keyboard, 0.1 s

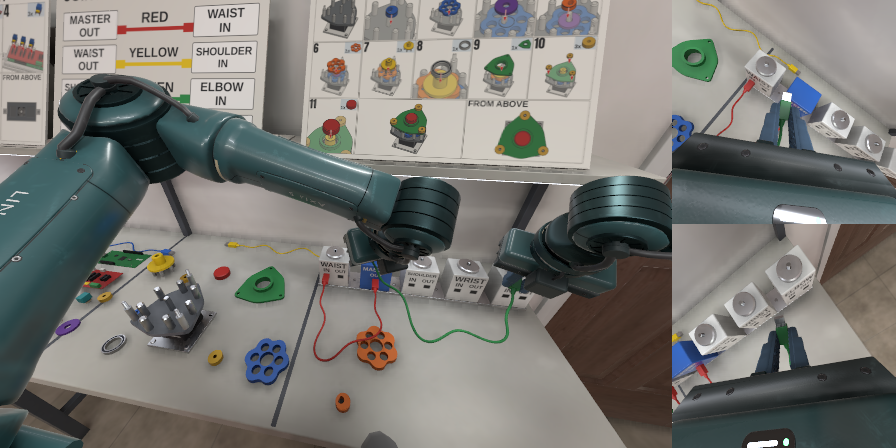R 313 292 275, 21 88 42, 85 5 -53, 14. L 62 266 325, -10 75 65, 97 -8 23, 14. Base. Camera 437, 0 53 85, 100 0 0

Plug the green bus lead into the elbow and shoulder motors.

R> d9 f10 s1 k2 q3 j1 x14 L> d21 f6 s3 k1 e2 x14
